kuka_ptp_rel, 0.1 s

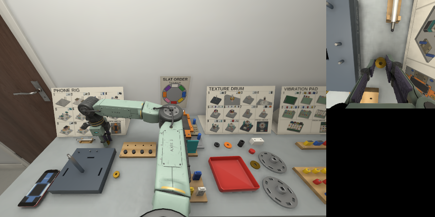R joints 10 94 -88 95 -86 92 -10, 655 325 25, 0 0 -100, 100 7 0, 27. Torso joints 612. Base. Head 0 36. Camera 243 0 558, 81 0 -59, 0 -100 0

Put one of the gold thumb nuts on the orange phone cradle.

PTP_REL {A1 0.28, A2 0.35, A3 0.41, A4 0.03, A5 0.39, A6 0.37, A7 -0.71}
GRIP(19.1)
